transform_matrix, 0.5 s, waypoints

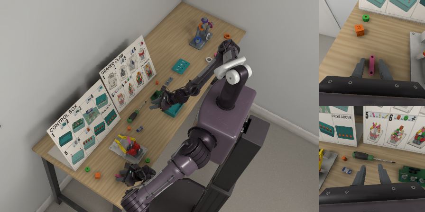R 434 -216 120, 69 16 -70, 23 -97 0, 32. L 385 224 18, 68 7 -73, 11 -99 0, 35. Base. Camera 35 914 1674, 18 -58 -79, -88 -45 13
right matrix: 0.687 0.228 0.690 0.434 0.160 -0.974 0.163 -0.216 0.709 -0.001 -0.705 0.120; gripper: 0.032
left matrix: 0.727 0.107 0.678 0.385 0.080 -0.994 0.071 0.224 0.682 0.002 -0.732 0.018; gripper: 0.035
base: 0.000 0.000 0.000

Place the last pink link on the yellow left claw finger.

right matrix: 0.687 0.228 0.690 0.434 0.160 -0.974 0.163 -0.215 0.709 -0.002 -0.705 0.120
left gripper: 0.000
